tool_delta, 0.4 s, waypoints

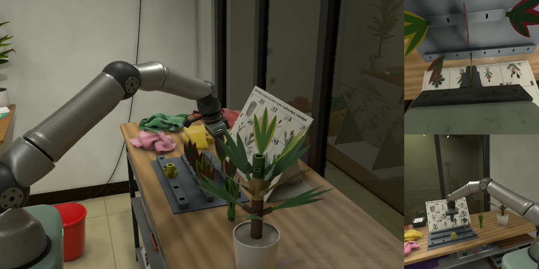R 59 595 1354, 25 96 7, -28 0 96, 2. Base. Camera 703, -1 37 93, 100 2 0

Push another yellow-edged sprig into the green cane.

R491417370494497511498 B500500500
